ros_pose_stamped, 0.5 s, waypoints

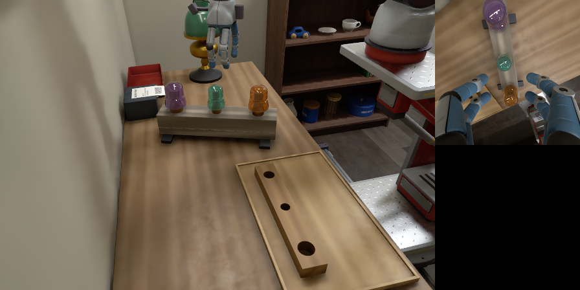R 716 -32 251, 1 0 -100, -49 -87 0, 65, tips 19 -40 147, 18 41 147, -18 40 147, -18 -39 146. Base. Camera 896 782 566, -15 -79 -59, -98 21 -5
pose: {position: {x: 0.7161, y: -0.0319, z: 0.2514}, orientation: {x: 0.967, y: -0.255, z: 0.005, w: 0.001}}
gripper: {position: 0.0651}
thumb: {thumb_x: 0.0188, thumb_y: -0.0404, thumb_z: 0.1466}
index: {index_x: 0.0184, index_y: 0.0407, index_z: 0.1468}
middle: {middle_x: -0.0184, middle_y: 0.0401, middle_z: 0.1466}
ring: {ring_x: -0.0184, ring_y: -0.0393, ring_z: 0.1464}
base: {forward: 0.0000, left: 0.0000, turn_left: 0.000}

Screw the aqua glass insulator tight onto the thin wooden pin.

pose: {position: {x: 0.6929, y: -0.0313, z: 0.2671}, orientation: {x: 0.967, y: -0.255, z: 0.002, w: 0.001}}
gripper: {position: 0.0798}
thumb: {thumb_x: 0.0187, thumb_y: -0.0477, thumb_z: 0.1462}
index: {index_x: 0.0184, index_y: 0.0477, index_z: 0.1468}
middle: {middle_x: -0.0184, middle_y: 0.0485, middle_z: 0.1462}
ring: {ring_x: -0.0184, ring_y: -0.0476, ring_z: 0.1461}
base: {forward: 0.0000, left: -0.0001, turn_left: 0.000}
